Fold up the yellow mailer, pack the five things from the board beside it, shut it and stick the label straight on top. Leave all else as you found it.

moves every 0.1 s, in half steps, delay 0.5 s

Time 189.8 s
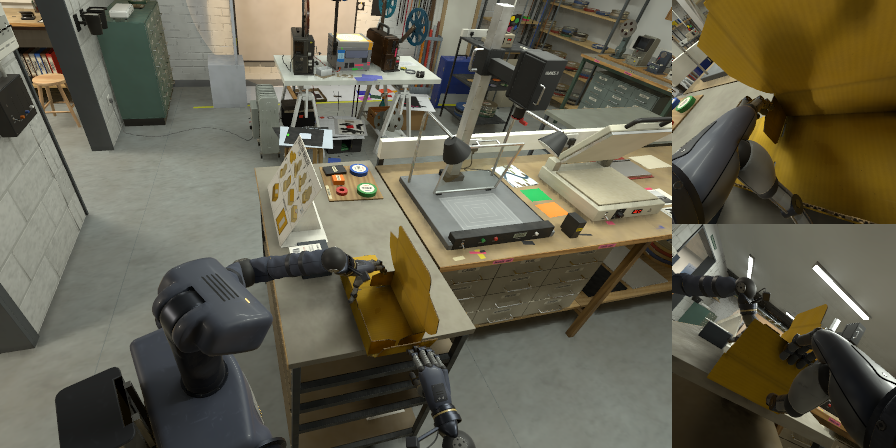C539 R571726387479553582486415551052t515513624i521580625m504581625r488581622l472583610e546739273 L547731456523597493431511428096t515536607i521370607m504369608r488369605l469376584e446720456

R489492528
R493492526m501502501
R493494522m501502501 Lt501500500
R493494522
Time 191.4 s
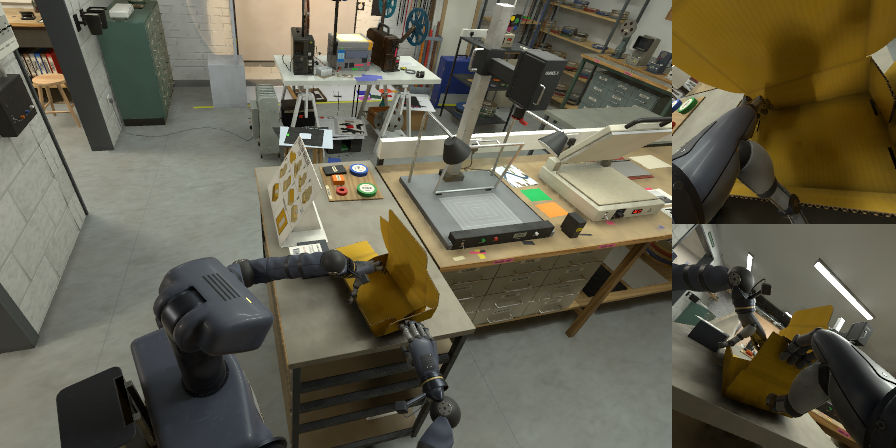C539 R567724406479552582487415551052t515513624i521579625m504581625r488581622l472583610e549739287 L547732456524597494431513429096t510536606i521370607m504369608r488369605l469376584e445721455

Ri501505500
L502502498
R496502504i501505500 Lt507500500
Rm500500499 L502502498
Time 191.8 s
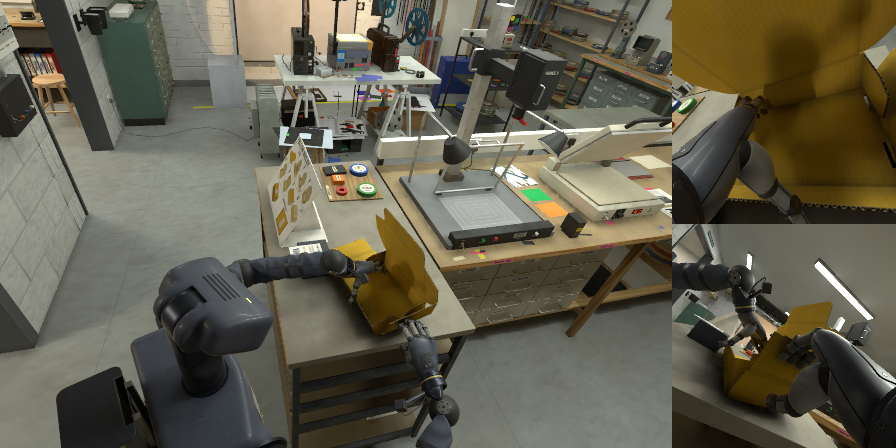C539 R567724406479552582487415551052t515513624i521578625m504581625r488581622l472583610e549740288 L547732456524597494431513429096t512536606i521370607m504369608r488369605l469376584e445721455

R496500502i501505500 L500500498
R498500498 L500496500
R500500494m500500501 L500492500t501499501
R502500492 L500490498t500499501
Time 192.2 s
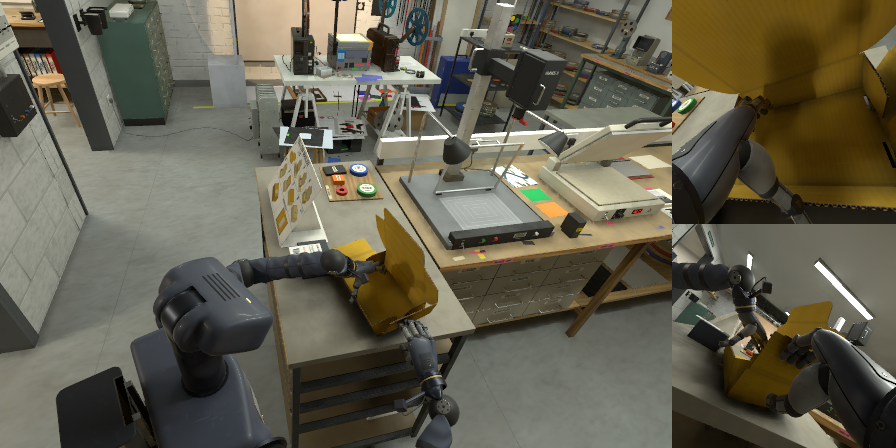C539 R567724406479552582487415551052t515513624i521580625m504581625r488581622l472583610e549740288 L547732456524597494431513429096t516537606i521370607m504369608r488369605l469376584e445721455

R504500492i500501500 L498488498t497499501
R504500492i499497500 L498486500t496500500
R502500494 L498486500t496500500
R502500494 L498486500
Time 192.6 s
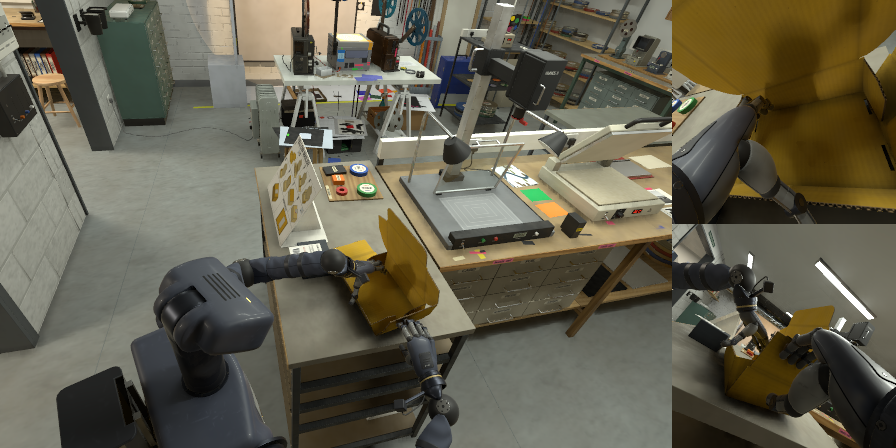C539 R567724406479553582487415551054t515513624i522583626m504581625r488581622l472583610e549740287 L547731456524597494431513429096t520537606i521370607m504369608r488369605l469376584e445720456

R504500494i500499500 L498486500
R504498494 L500488500
R504498494 L500488500
R502498492 L498488500
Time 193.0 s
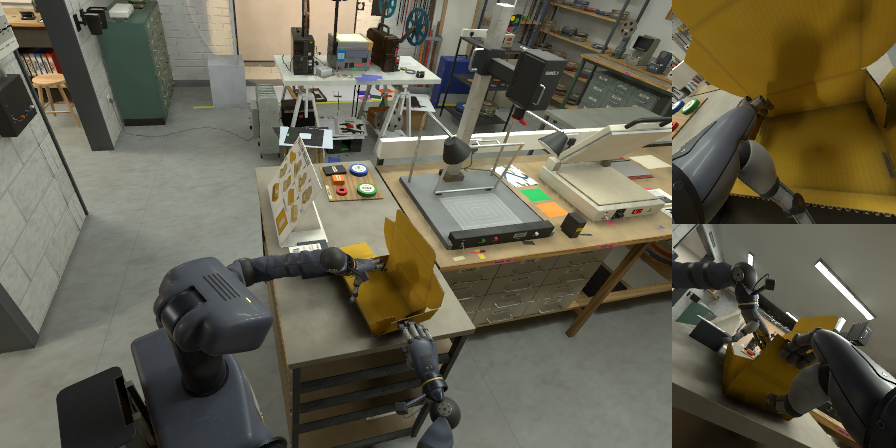C539 R567724404479553582486415551053t515513624i521582626m504581626r488581622l472583610e549740286 L547729456524597494431513428096t516536606i521370607m504369608r488369605l469376584e446719456

L496488498
R500500494 L496488500
R502500494 L498488500
R504500494 L498490500
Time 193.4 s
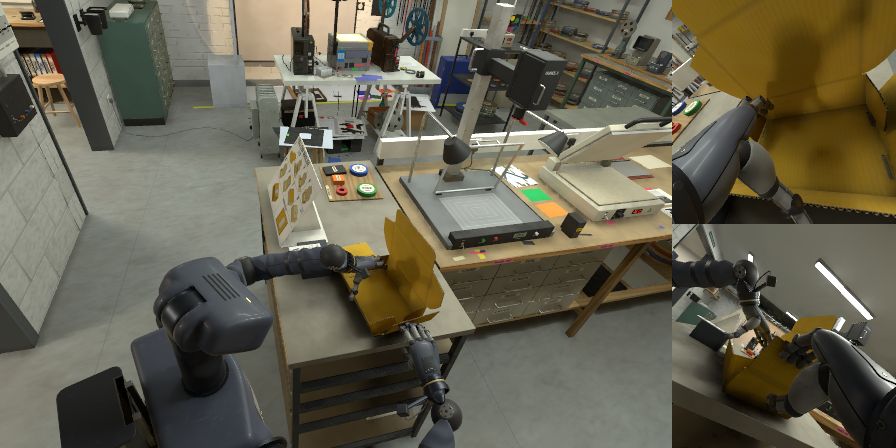C539 R568724403479553582487415551053t515513624i521581626m504581626r488581622l472583610e549739285 L547726456524597494431513428096t515536606i521370607m504369608r488369605l469376584e447718456

R502500496 L500492500
R500500496 L500494500
R500500498
hold
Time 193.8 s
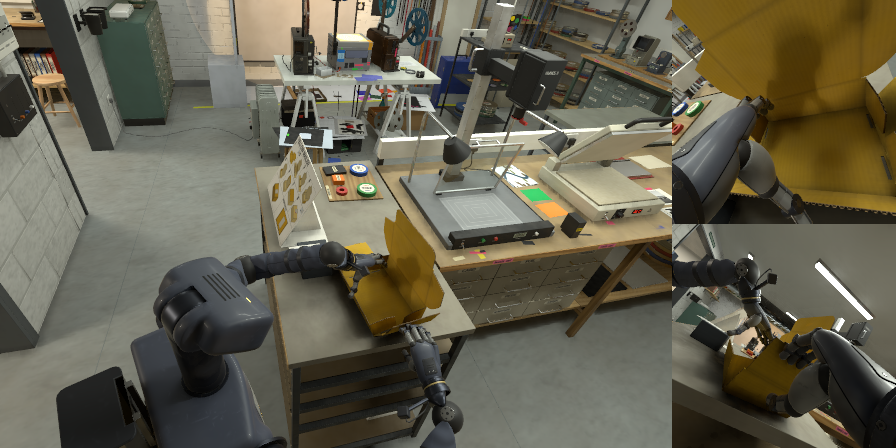C539 R568724402479553582487415551053t515513624i521581626m504581626r488581622l472583610e549739284 L546723456524597494431513428096t515536606i521370607m504369608r488369605l469376584e447717457

hold
hold
hold
hold
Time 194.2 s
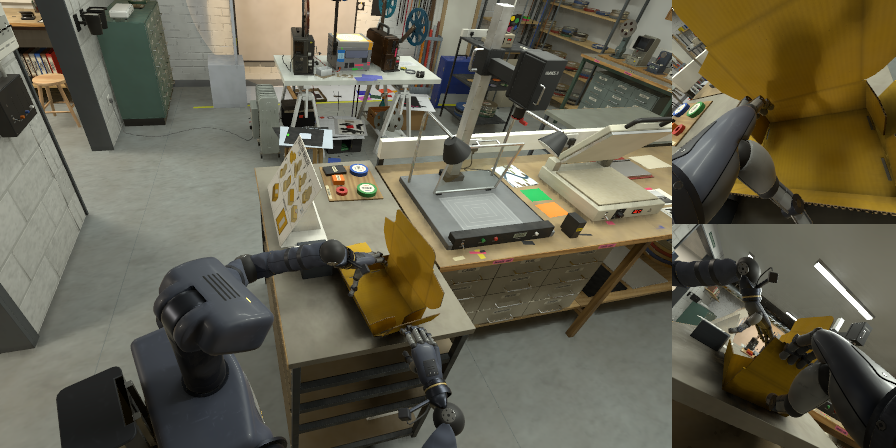C539 R569724401479553582487415551053t515513624i521581626m504581626r488581622l472583610e549739284 L546722456524597494431513429096t515536606i521370607m504369608r488369605l469376584e447717457

R498498498 L498498498
hold
R498500498
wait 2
R502500500500498500500 L502500504500502502500t500496504i500504504m500505504r500504504l501502503
R504500502 L506498508502506504500t500494504i500503502m500502501r500506505l501504504
R506502504500498500500 L510496510502510506500t500498502i500503502m500503502r500503503
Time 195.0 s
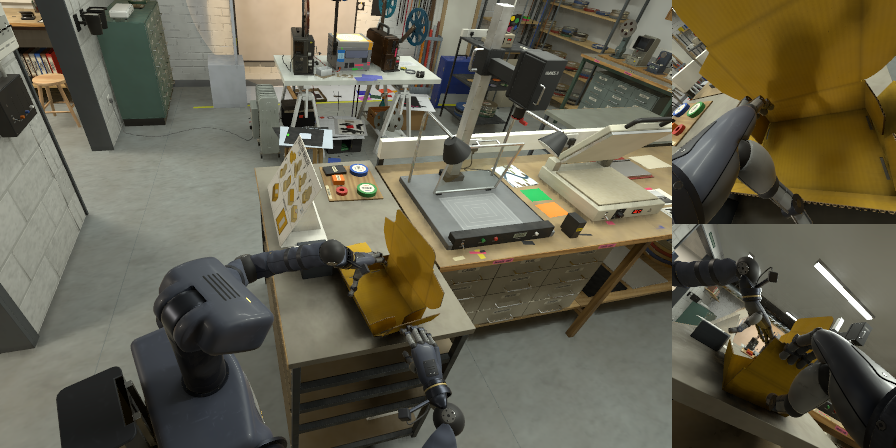C539 R569724401479553582487415551053t515513624i521581626m504581626r488581622l472583610e549739283 L546722455524597494431513429096t515536606i521370607m504369608r488369605l469376584e447717457

R508502504500498500500 L512496512502514506500t500493506i500509507m500509508r500509507l502507507
R510502504500496500500 L514496514502516508500t500491507i500511509m500511509r500512509l501507507
R510502504500496500500e508494510 L516496516504516510500t500490507i500511509m500512509r500513509l501508507
R510504504500496500500 L518496516504516510500t500493504i500512508m500512508r500513507l500510508
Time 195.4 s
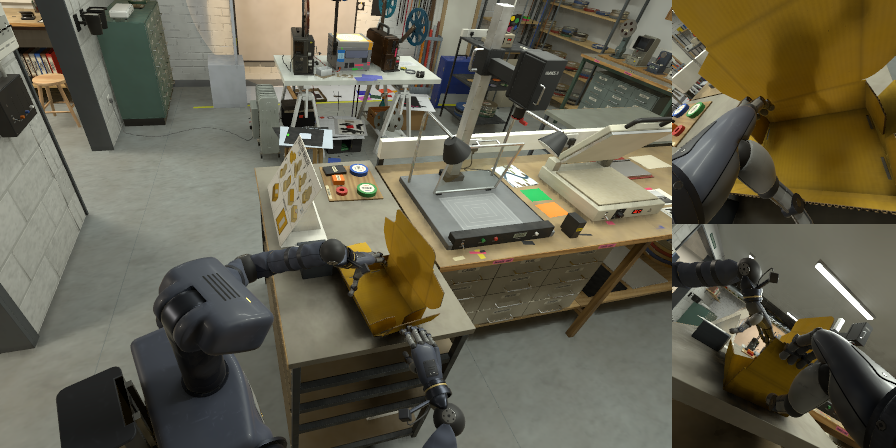C539 R569724401478553582486415551053t515513624i521581626m504581626r488581622l472583610e549739284 L546722456523597494430512430096t515533609i521373609m504372610r488373608l470378587e448716457

R512506504 L516498516504516508500t500496502i500513507m500512506r500513504l500510508
R512504504500498500500 L514498516504516508500t500496502i500516505m500513504r500512502l500510507
R510504504500496500500 L514502516504516508500t500494503i500514502m500512501r500511501l501510506
R510504504500496500500 L514508514504518508500t500492504i501510500m500512500r500513500l501509505
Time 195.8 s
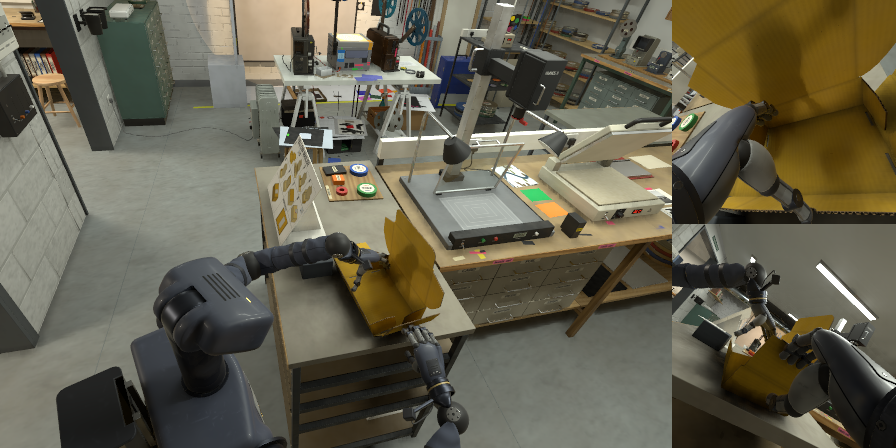C539 R571725402476553581485415551053t515513624i521581626m504581626r488581622l472583610e550739286 L549721460515599494421508440096t515523617i521385619m504385620r488387618l472388596e451713458

R510504506500496500500 L514512514504518506500t500490504i501511500m499512500r500513500l501509504
R510502506 L514512514504518506500t500490503i500513500m499513500r500512500l500511503
R510502504500496500500 L512514512504516506500t500491501i500513500m500512500r500512500l500512502
R510504504 L510518510504514504500t500490500i500505500m500512500r500505500l500506500
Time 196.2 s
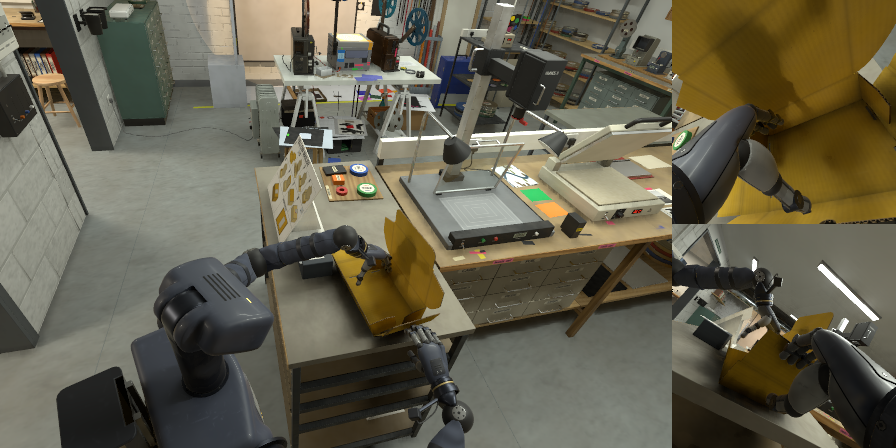C539 R573726403474553581484415550053t515513624i521581626m504581626r488581622l472583610e551738289 L552721463509600496414505449096t515517620i520402626m505399625r488401621l472399604e455710458

R510504506500496500500 L508522506504512504500t500488500i500505500m500505500r500505500l500505500
R510504506500496500500 L504528504t500487500i500504500m500504500l500504500
R510504506 L502532502500504502500t500487500m500502500
R510504504500498500500 L500534500500502500500t500496500i500502500
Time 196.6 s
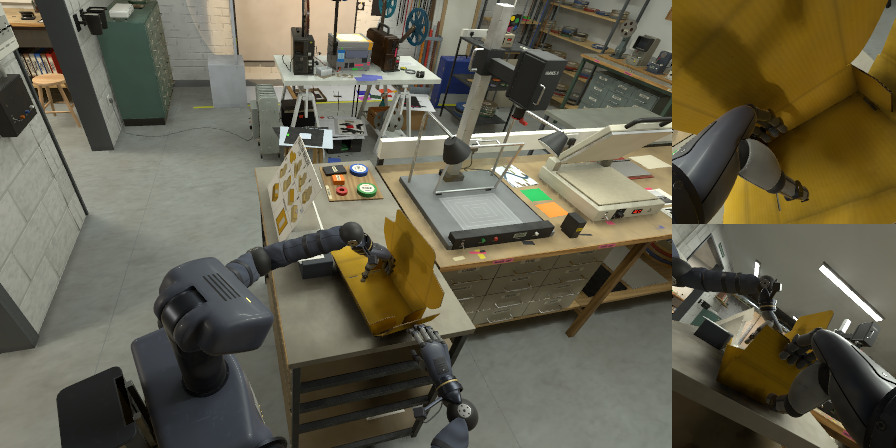C539 R575726404472553580482415550053t515513624i521581626m504581626r488581622l472583610e552737292 L555724466503600498408502461073t515505624i521418625m504415625r488417621l473414609e458708458

R510502504500496500500 L498532500t501485499i500509499m500506499r500501500l500501500
R508502504 L498524502t500495500i500501500m500501500
R504502502 L500518500t500494500i500502500m500501500e494502502
L500510500t499502501i500496501m500498501
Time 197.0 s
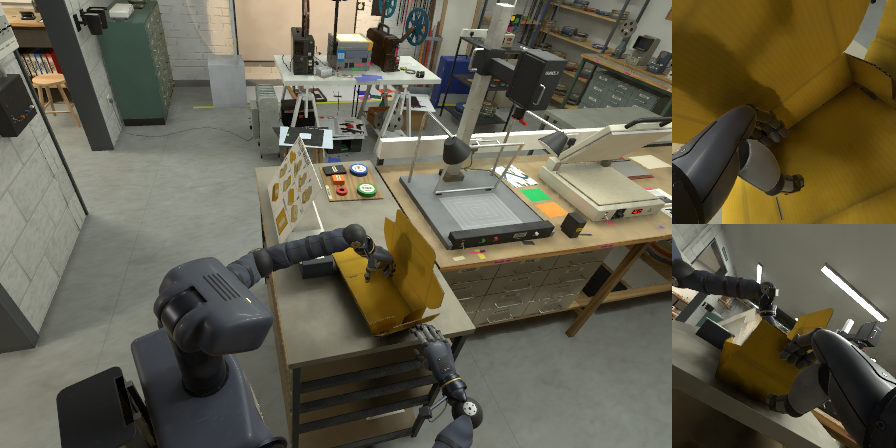C539 R578727405470553579481415549053t515513624i521581626m504581626r488581622l472583610e553736295 L556730467500600499406500467052t515490624i521423625m504422625r488422621l473420609e458710457

Lt499502500
Lm500499500
R500500500
hold
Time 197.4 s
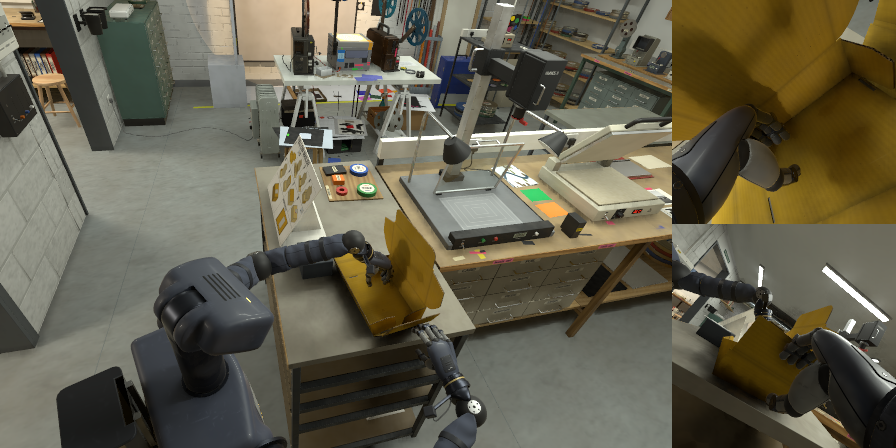C539 R579728406468553579481415549053t515513624i521581626m504581626r488581622l472583610e553735297 L556736467501600499406500467040t516481624i521426625m504425625r488423621l473421609e457712456

L500504500
L500508500
L500514498
L500516498
L500518498
L500518500
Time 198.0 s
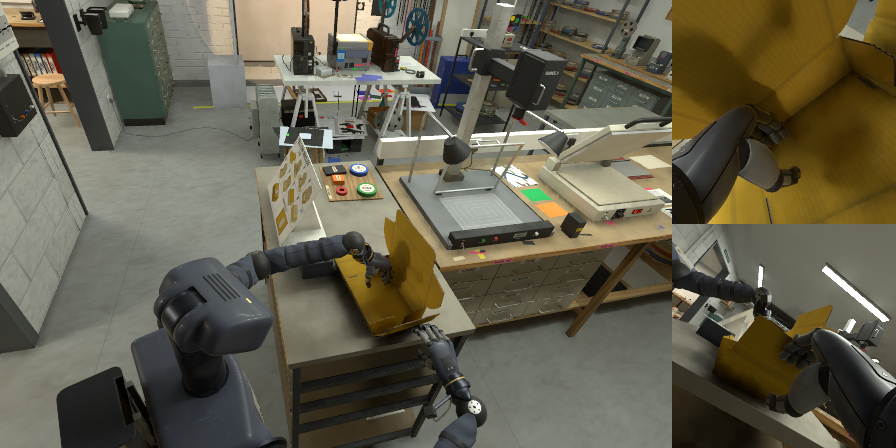C539 R579728406468553579481415549053t515513624i521581626m504581626r488581622l472583610e553735297 L556736467501600499406501467044t515483624i521424626m504424625r488423621l473421609e456712457

L500520500
L500520500
L500516500
L500510500
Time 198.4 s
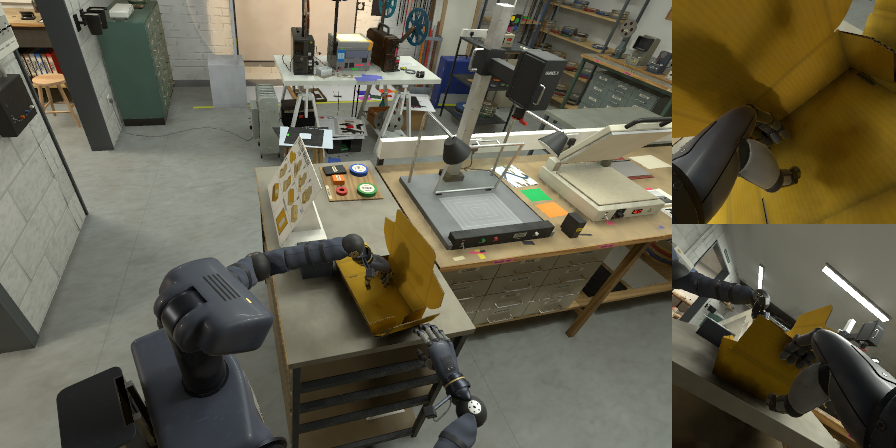C539 R579728406468553579481415549053t515513624i521581626m504581626r488581622l472583610e553735297 L556739467501600499406500467044t515483624i521424626m504424625r488423621l473421609e456713456

hold
Li500499499
hold
hold
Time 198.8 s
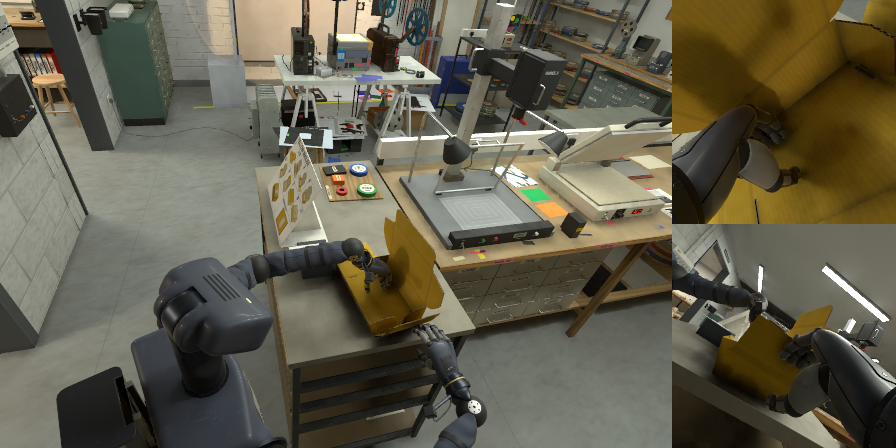C539 R579728406468553579481415549053t515513624i521581626m504581626r488581622l472583610e553735297 L556743467501600499406501467044t515483624i521425626m504424625r488423621l473421609e455715456

R498500504 L500514500
R498500508 L500516500t501499500
R496500514 Lt501499501i500500501
R496498518
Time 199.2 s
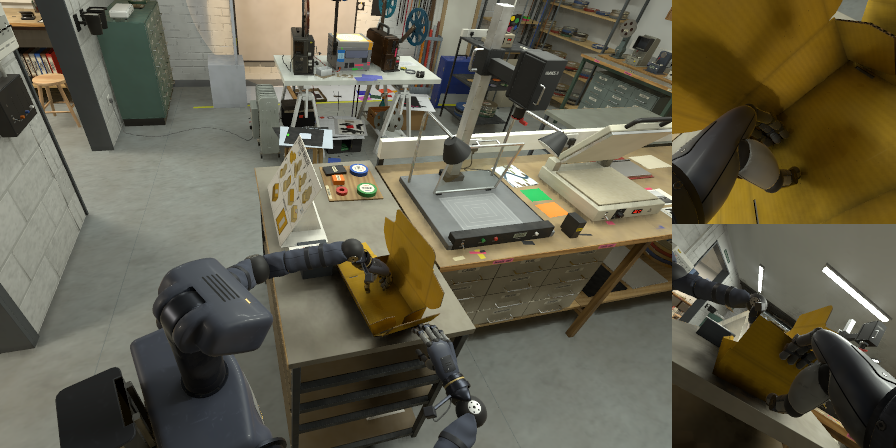C539 R579728405468553579480415549053t515513624i521581626m504581626r488581622l472583610e553735297 L556743467501600499406501467044t515483624i521424625m504424625r488423621l473421609e455715456

R496496520 Lt501496500i500501500m500501500
R496492520 Lt501491499i500504499m500502500
R494492520
R494492520e506490510 Lt501493499i500502500
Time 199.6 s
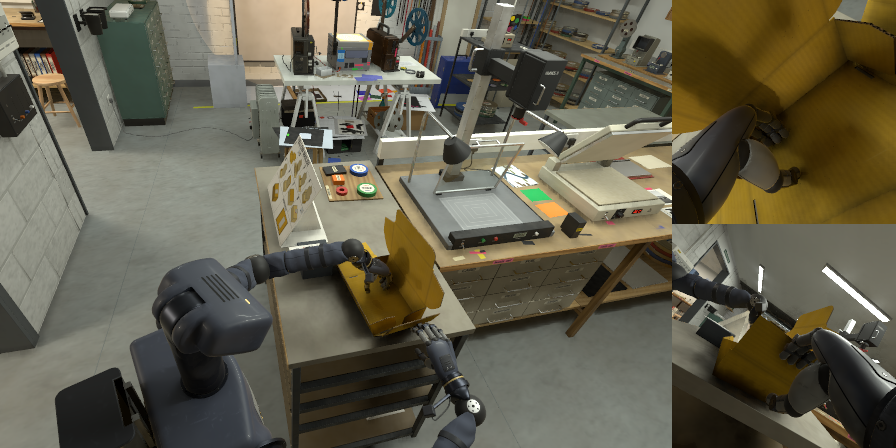C539 R578728407468552579480415549053t515513624i521581626m504581626r488581622l472583610e553735298 L556743467501600499406501467044t514483624i521423625m504424625r488423621l473421609e456715455

R495492522 Lt501495500
R495494522 Lt501497500i500499500m500499500
R494496520 Lt501497500m500499500
R496496518 Lt501498500i500498500
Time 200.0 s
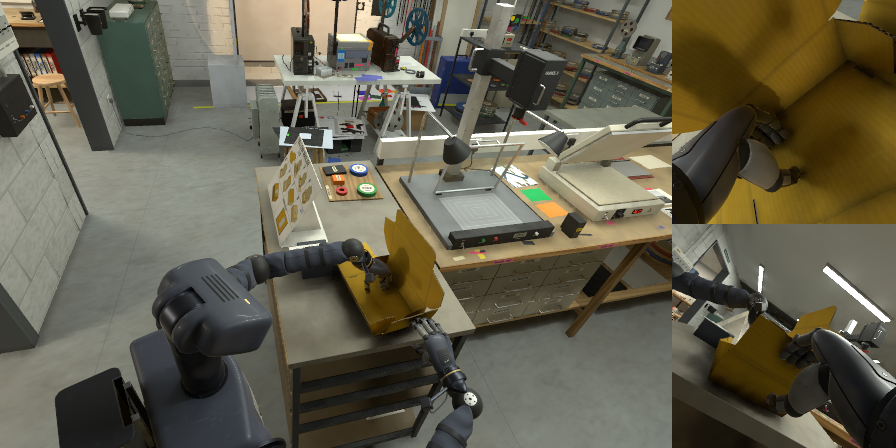C539 R577726411468553579480415549053t515513624i521581626m504581626r488581622l472583610e554735301 L556743467500600499406500467041t514482624i521427625m504425625r488423621l473421609e456715455

R496496516
R498498512 Lt501498500
R500500508
Lt501499500
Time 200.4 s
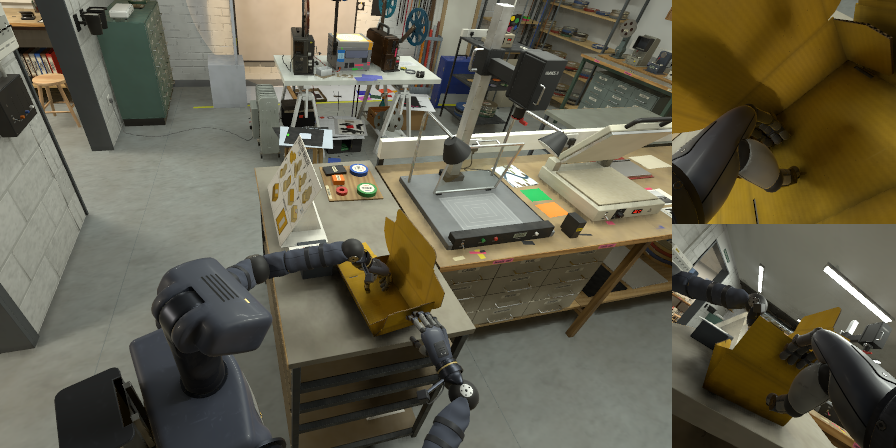C539 R575724415468553579480415549053t515513624i521581625m504581626r488581622l472583610e554733304 L556743467500600499406500467041t514482624i521426625m504425625r488423621l473421609e456715455

hold
hold
Lt501498500
Lt501497500
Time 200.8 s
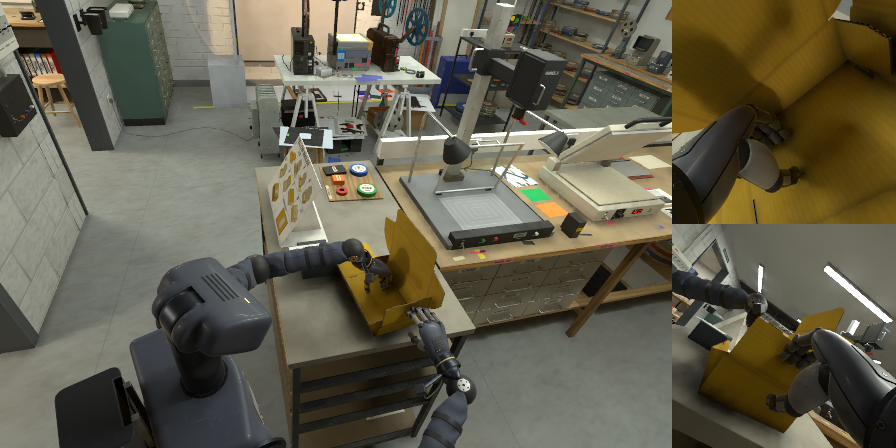C539 R574723417468553579480415549053t515513624i521580625m504581626r488581622l472583610e554733305 L556743467500600499406500467042t514483624i521425625m504425625r488423621l473421609e456715455

R504504504
Lt501496500
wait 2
R500502508 Lt501497500
R498502512
R498502518
R497502522
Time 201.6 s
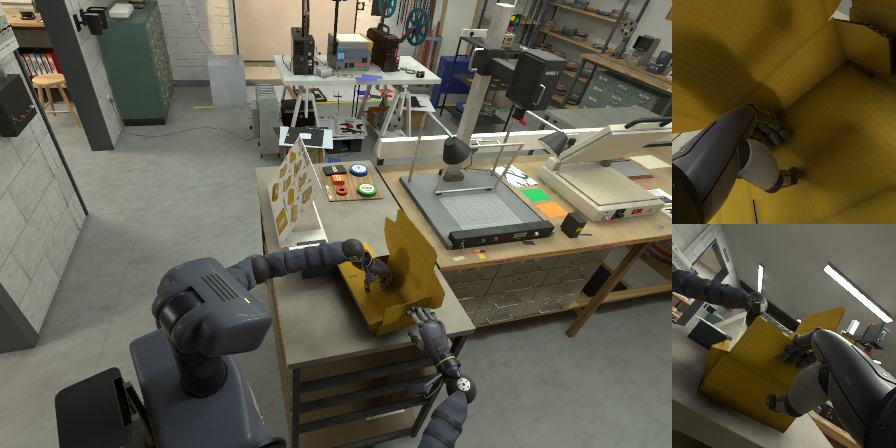C539 R575724417468553579480415549053t515513624i521580625m504581626r488581622l472583610e554733306 L556743467501600499406500467043t514483624i521425625m504425625r488423621l473421609e456715455

R495504526
R493508526
R491510526498500500500
R491512526
R493514526496500498500
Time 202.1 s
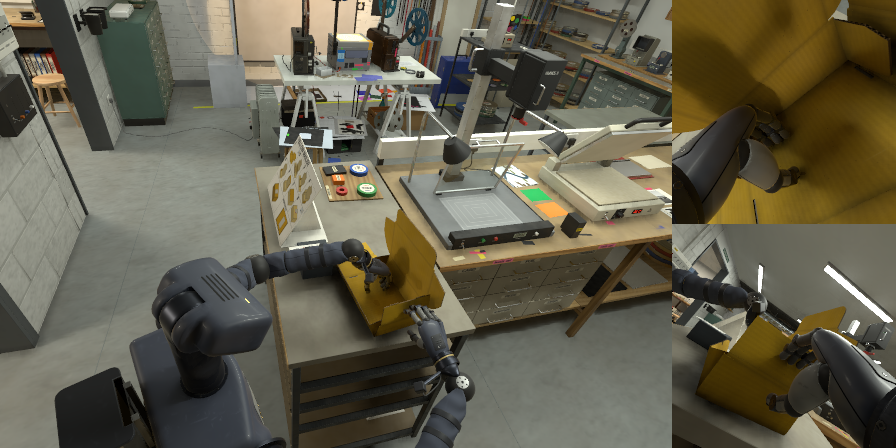C539 R574724420468552579480415549053t515513624i521581625m504581626r488581622l472583610e554732308 L556743467501600499406500467043t514483624i521425625m504425625r488423621l473421609e456715455

R495514524492500496500
R496514518490500496500
R496514514488500496500
R498510512488500494500m500499500
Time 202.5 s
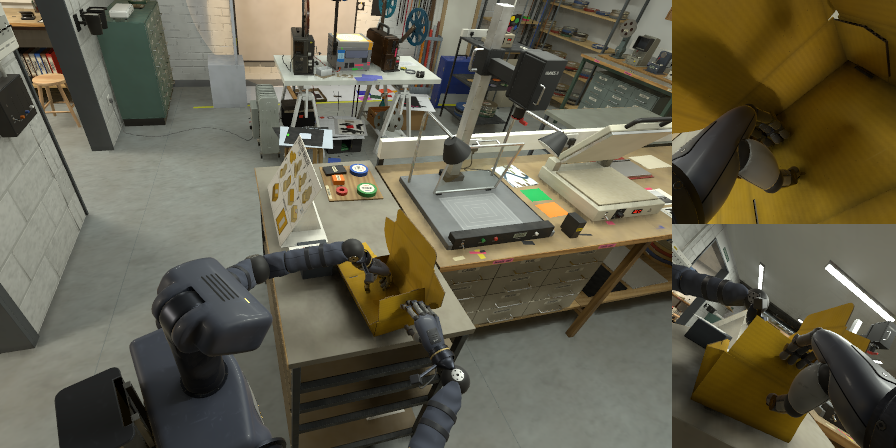C539 R572725425468553579480415549053t515513624i521581625m504581625r488581622l472583610e553732313 L556743467501600499406500467043t514483624i521425625m504425625r488423621l473421609e456715455

R500508508486500494500
R500508508486500494500
R500508508486500494500
R500508508486500496500e518480498
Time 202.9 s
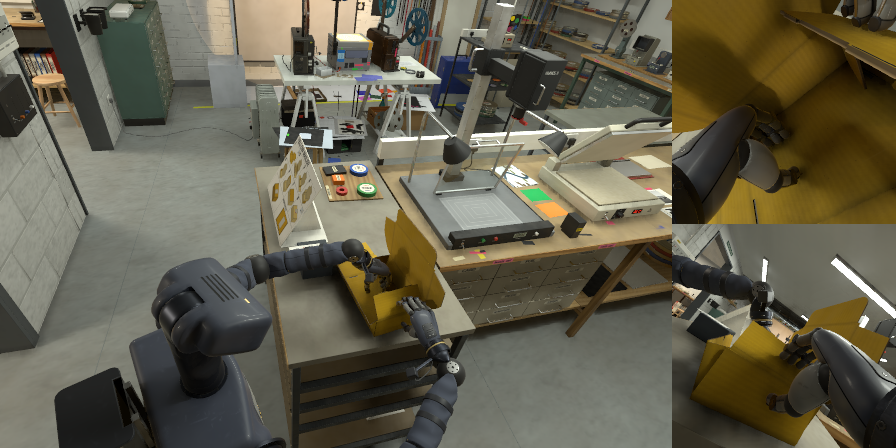C539 R571727428470558576478418553053t515513624i521581625m504582625r488581622l472583610e553730315 L556743467501600499406500467043t514483624i521425625m504425625r488423621l473421609e456715455

R500510506486500496500
R500508506490500496500
R500510506492500498500
Rm499498501
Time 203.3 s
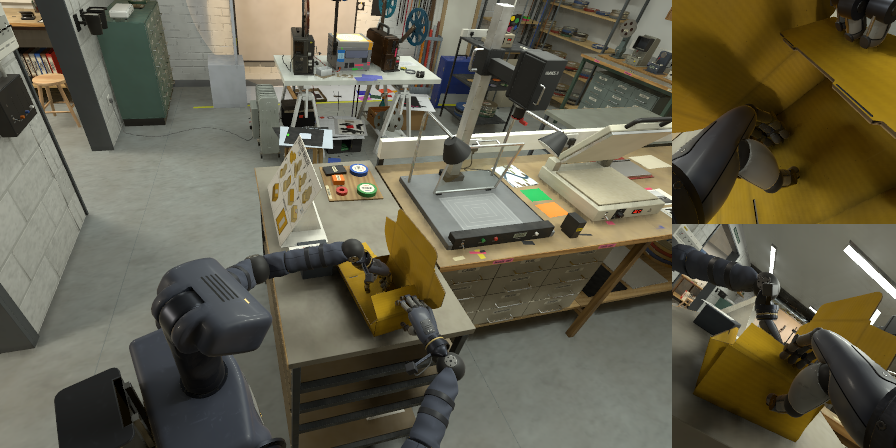C539 R570728429472565571475424560053t515513624i521581625m504581625r488581622l472583610e556727315 L556743467501600499406500467043t514483624i521425625m504424625r488423621l473421609e456715455

hold
hold
Rm500498501
Lt501498500
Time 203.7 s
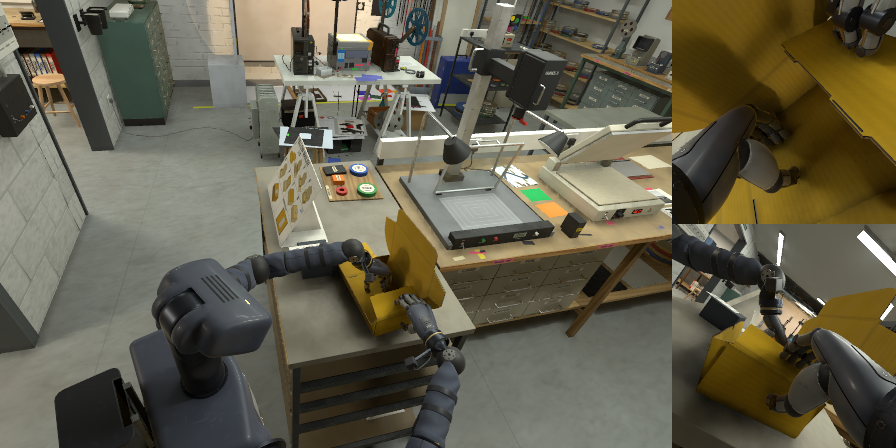C539 R570728430474571566473429565053t515513624i521581625m504581625r488581622l472583610e558724314 L556743467501600499406500467043t514483624i521425625m504424625r488423621l473421609e456715455

Rt500503500i500498500m500499500r500499500l500498500
R502510504500500502500t501510499i500495500m500497500
Rt501520497i500489499m500494499r500497500l500497500
R502510506496500500500t502532491i500482497m500489498 Lt501497500
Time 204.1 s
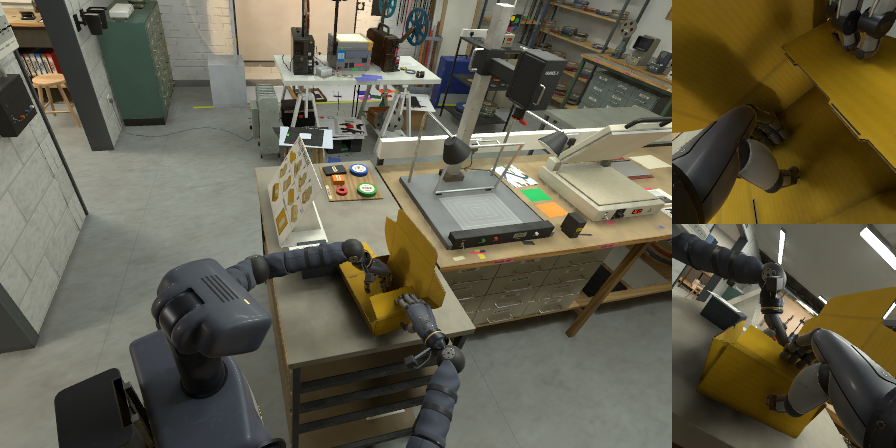C539 R570728430474571565473430566053t515513624i521581625m504581625r488581622l472583610e559724314 L556743467501600499406500467043t514482624i521425625m504424625r488423621l473421609e456715455

R502512506492500496500t501520494i500485497r500497500l500497500 Li500501500
R500512506488500494500t499487502i500501500m500498501
R498514508484500494500t499482503i500501500m500499501r500498500l500498500
R498516508484498494500t499480504i500502501
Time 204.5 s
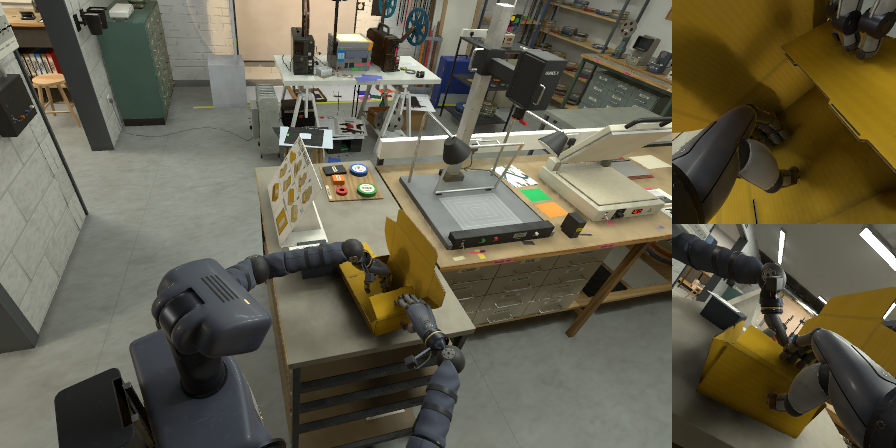C539 R570728430474570566474429565041t516523624i521578626m504580625r488579622l472581610e558725315 L556743467501600499406500467043t514482624i521425625m504424625r488423621l473421609e456715455

R498518508482498494500t500497501i500499501m501498502r500497500l500498500
R498522508482500494500t500504500m501497502 Lt502498500
R500524506484500496500t500508499i500498500m500500501l500498500 Li500499500
R498528506484500496500t500512498i499494499m500498500 Lt502499500
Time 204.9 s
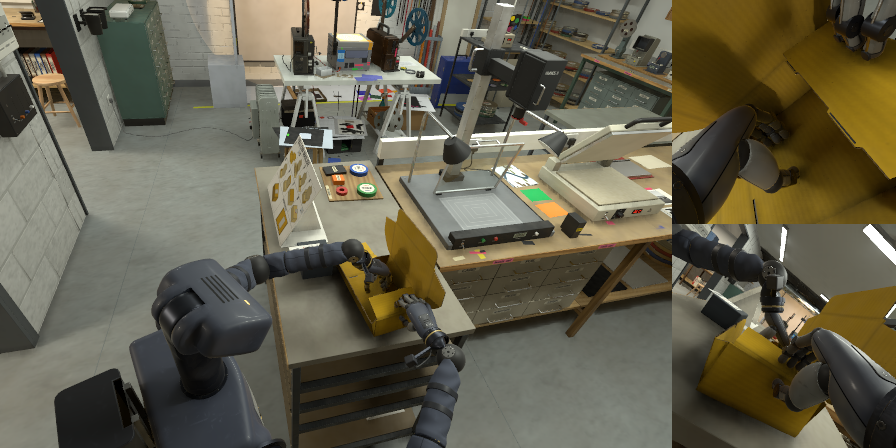C539 R570728430476574562472433569033t515527623i521574625m504575624r488577622l472578610e560722315 L556743466501600500406501467042t513482624i521425625m504424625r488423621l473421609e456715455

R498528508t501511498i499493499m500497500
Rt501509498i500492498
Rt500493501i500498500m500498501 Lt502499501
R500530506i500498500
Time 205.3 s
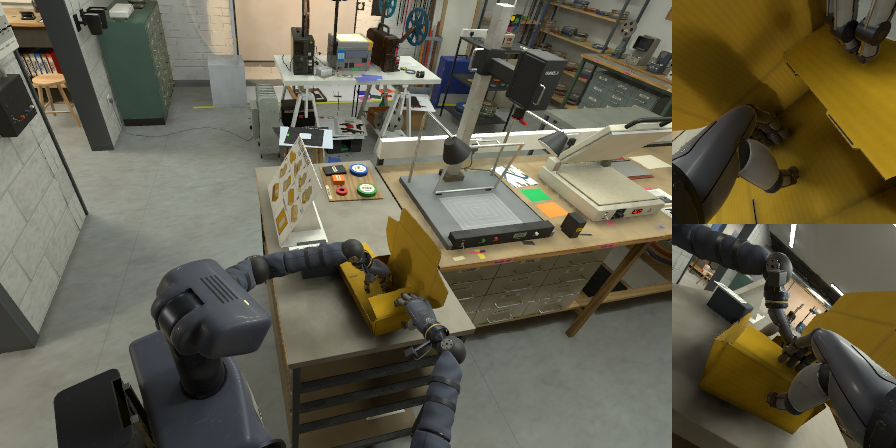C539 R570728430479580556470440574041t515519625i521575626m504575625r488574622l473576610e562718316 L556743466501600500406501467042t513482624i521425625m504424625r488423621l473421609e456715455

Rm500498502
R500528506l500501500 Lt502501500i500499500
R500524506
R500520506t500498500i500499500m501499502r500502500l500502500
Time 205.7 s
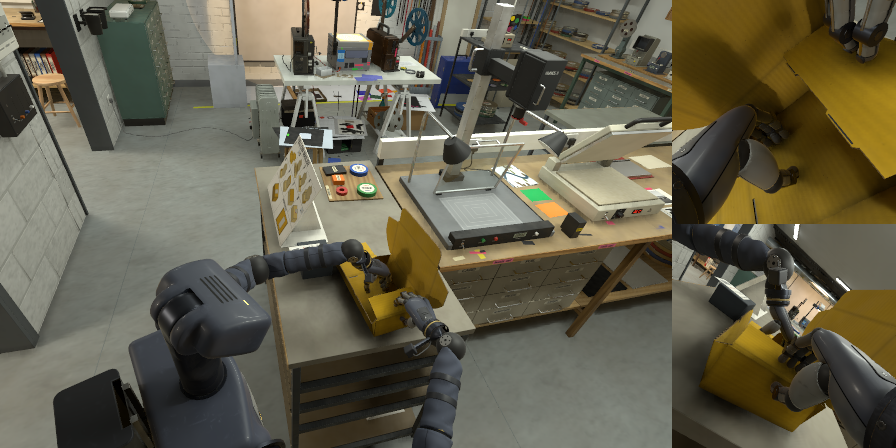C539 R570727430480582553469443576030t516529623i521574625m504574624r488574622l473576610e562717316 L556743466501600500406501467042t513482624i521425625m504424625r488423621l473421609e455715455

R500516504 Lt503502501m500499500
R502512502496498500500t500497500i499501500m501501503r500502500l500502500
R502512500500498502500t500498500m500501502
R502510498504498504500t500498500i500503500m500503502r500502500l500502500 Lt503501501
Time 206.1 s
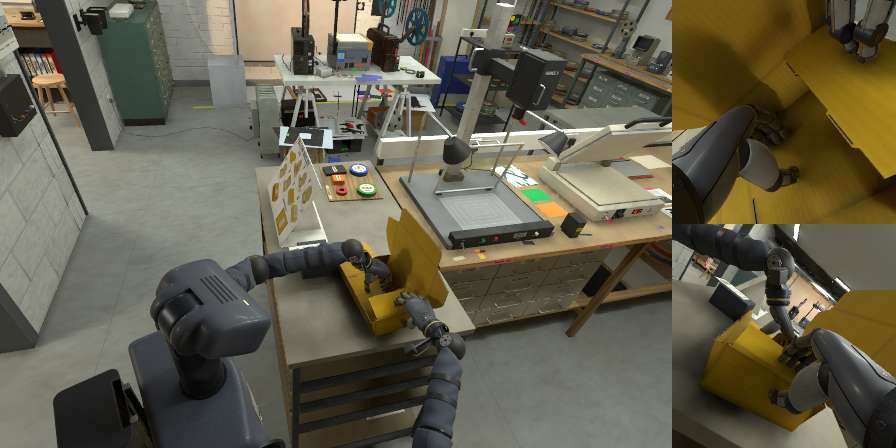C539 R570727430480582553469443576039t515521624i521574626m504574624r488574622l473576610e563717316 L556743466501600500406501467042t513482624i521424625m504424625r488423621l473421609e456715455

R502510496506500504500m500503501
R504508494506500504500t500498500i501503500m500504501r500502500l500502500
R504506494506500504500m500503500
R504506496506498504500t500498500i500502500m500503500r500502500l500502500
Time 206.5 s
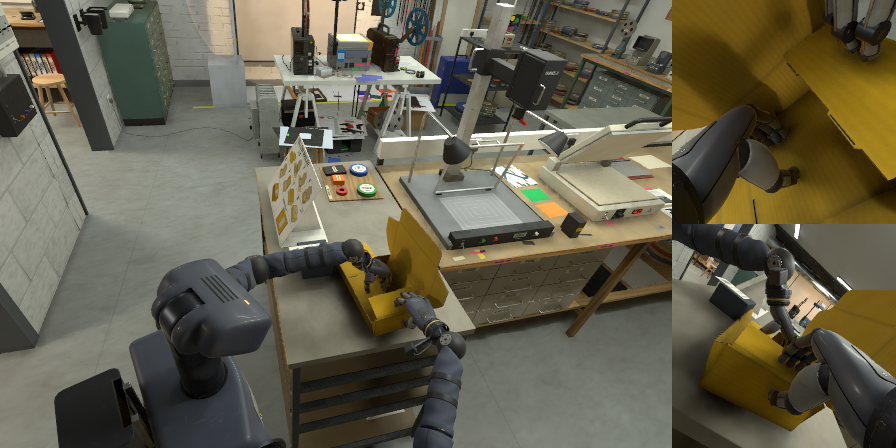C539 R570727430480582553469443576041t515518624i521574626m505574626r488576622l473578610e563717315 L556743467501600499406500467044t514483624i521424625m504424625r488423621l473421609e456715455

R504506496506498504500m500502499 Lt503500501
R504504496506500504500t500498500
R502504496504500504500r500501500
R502504498502500502500
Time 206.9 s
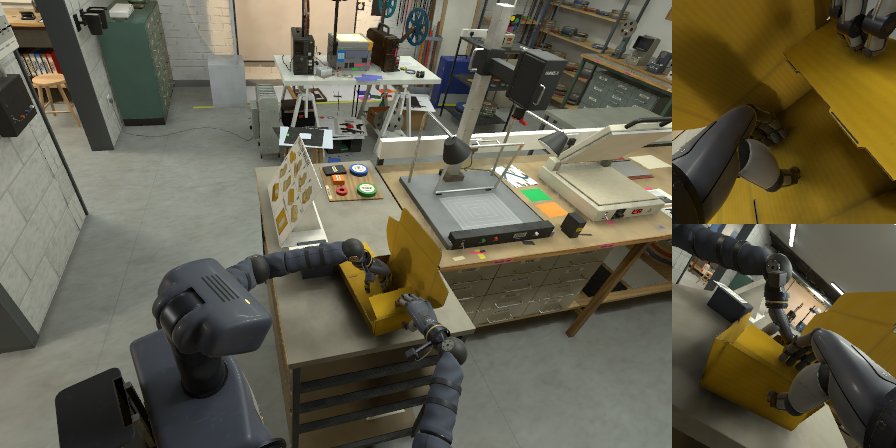C539 R571727428478579558470438573046t515517624i521578626m504578627r488578622l473580610e561720314 L556743467501600499406500467044t515483624i521424625m504423625r488423621l473421609e456715455

Rm500499500
R502504502500500500500m500498500 Lt503501500
hold
Rm500497500
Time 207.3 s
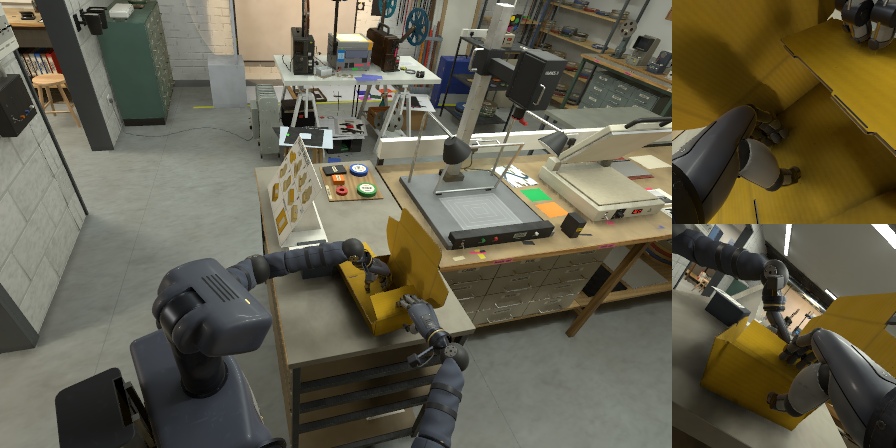C539 R571727427475575562472434569050t515515624i521579626m504581626r488579622l473582610e560722312 L556743467500600499406500467044t515483625i521424625m504423625r488423621l473421609e456715455

hold
Rm500497499 Lt503500500
Rm500496499
hold
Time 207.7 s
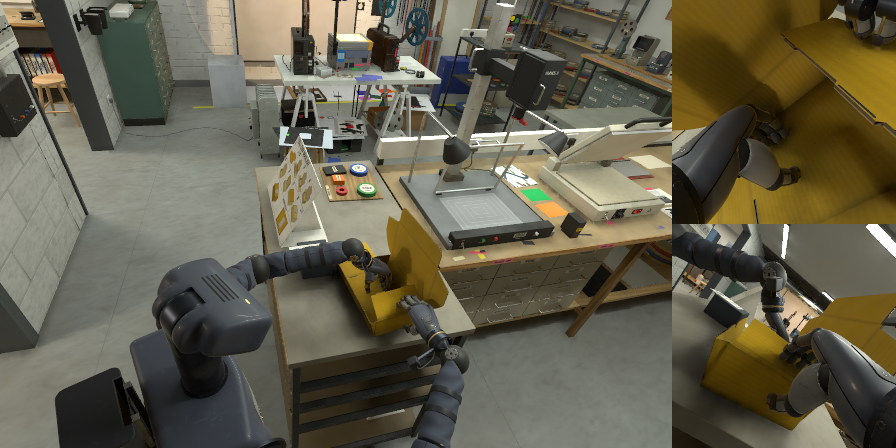C539 R571727427475574562472433569051t515514624i521579626m504582626r488580622l473582610e560723312 L556743467500600499406500467044t515483625i521424625m504423625r488423621l473421609e456715455

hold
L500506500t503501500
L500494500i500499500m500499500r500499500l500499500
L500476500t503502500
